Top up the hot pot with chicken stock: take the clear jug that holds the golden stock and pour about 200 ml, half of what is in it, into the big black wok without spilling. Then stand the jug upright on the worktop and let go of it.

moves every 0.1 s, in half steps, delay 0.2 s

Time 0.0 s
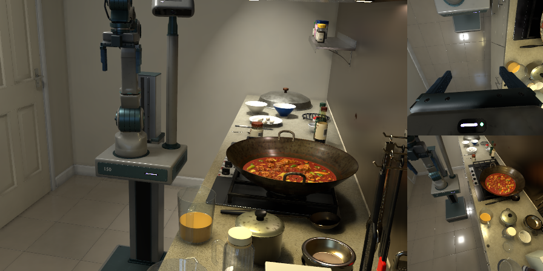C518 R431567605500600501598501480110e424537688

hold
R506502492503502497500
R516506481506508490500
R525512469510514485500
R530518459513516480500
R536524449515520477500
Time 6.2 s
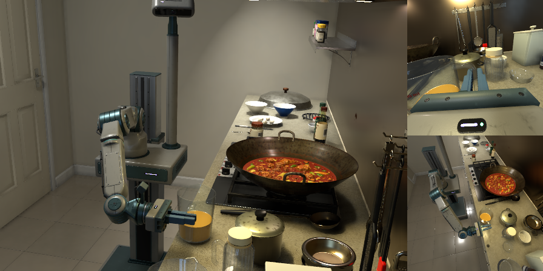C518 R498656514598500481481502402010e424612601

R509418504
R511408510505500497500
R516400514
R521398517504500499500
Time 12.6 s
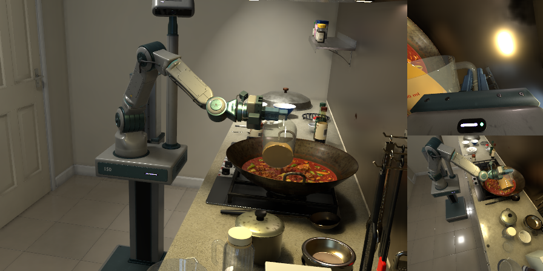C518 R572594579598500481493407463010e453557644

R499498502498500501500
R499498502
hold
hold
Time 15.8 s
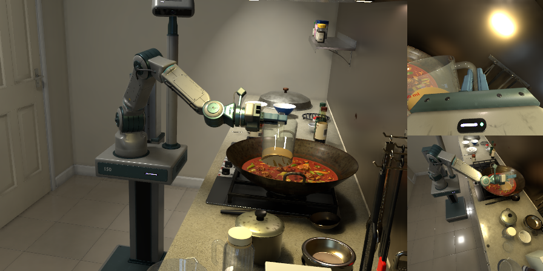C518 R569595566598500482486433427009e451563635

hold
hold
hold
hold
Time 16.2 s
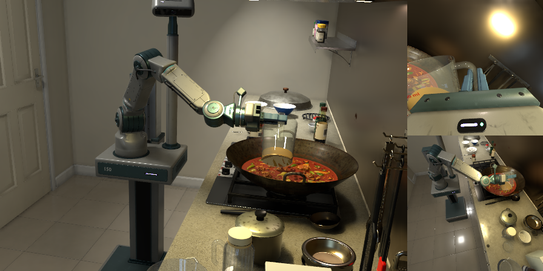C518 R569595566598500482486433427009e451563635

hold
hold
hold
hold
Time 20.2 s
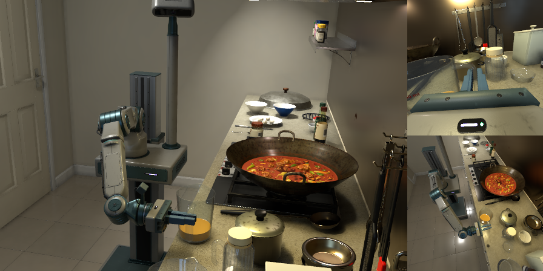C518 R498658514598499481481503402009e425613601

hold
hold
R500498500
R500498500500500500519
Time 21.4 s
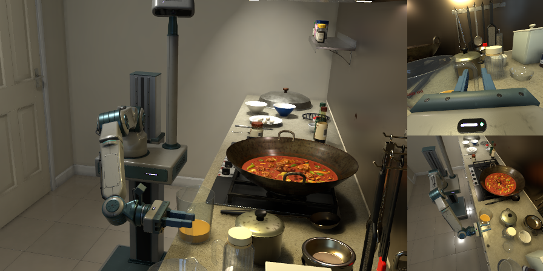C518 R496658515598499481481503402028e424613600

R429502515
R434500516
R443500513
R457502509
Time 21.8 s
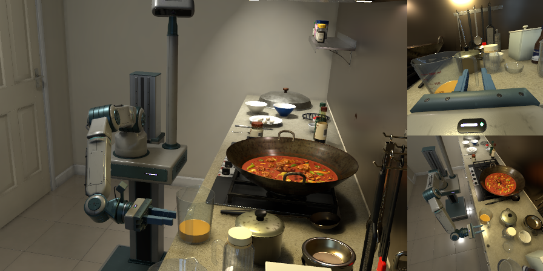C518 R481658518598499480480503402028e415609602

R476504504
hold
R500500500
hold
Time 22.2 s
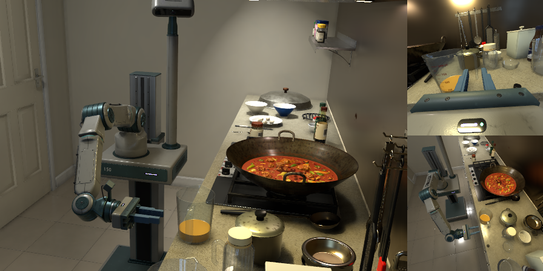C518 R474659519598499481481503402028e410607603

hold
hold
hold
R500502500
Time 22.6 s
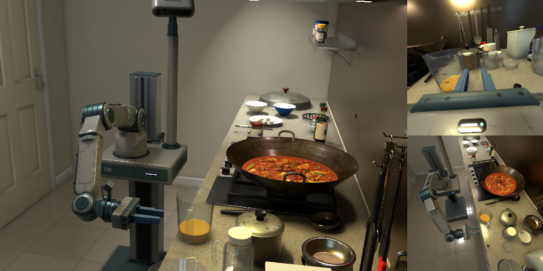C518 R474659519598499481481503402028e410607603

hold
hold
hold
hold
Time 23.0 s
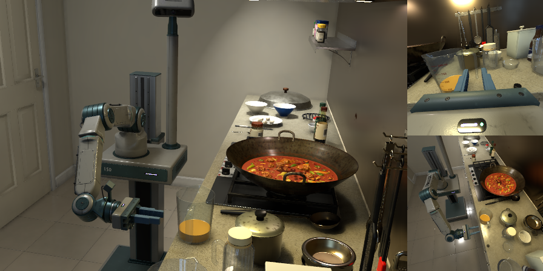C518 R474659519598499481481503402028e410608603

hold
hold
hold
hold
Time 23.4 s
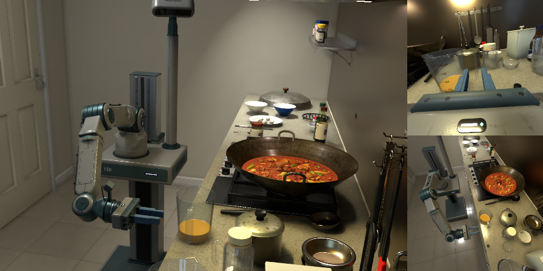C518 R474659519598499481481503402028e410608603

hold
hold
hold
hold
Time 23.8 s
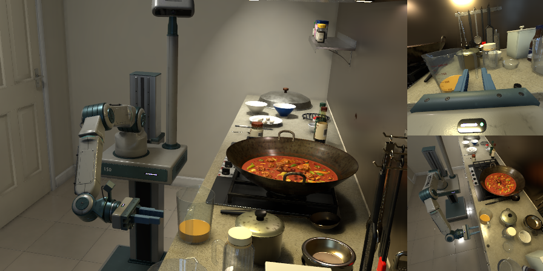C518 R474659519598499481481503402028e410608603

hold
hold
hold
hold
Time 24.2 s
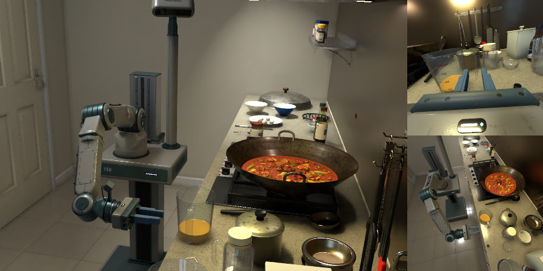C518 R474659519598499481481503402028e410608603

done
